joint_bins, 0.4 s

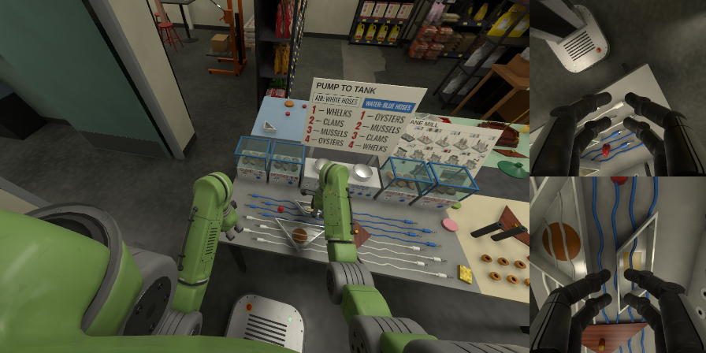R joints -11 10 22 75 129 136 137, 534 -104 923, 0 0 -100, 100 5 0, 16, tips 18 -16 146, 18 16 147, -18 16 147, -18 -16 147. L joints 1 -53 72 100 106 164 -15, 333 210 1022, 0 0 -100, 51 86 0, 16, tips 18 16 147, 18 -16 146, -18 -16 146, -18 16 146. Torso joints 824. Base. Camera 119 32 1663, 58 14 -80, 24 -97 1

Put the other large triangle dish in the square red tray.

127 132 119 131 131 124 132 32 128 128 128 128 128 128 128 128 128 128 128 128 128 123 138 124 125 132 125 32 128 128 128 128 128 128 128 128 128 128 128 128 123 128 128 128
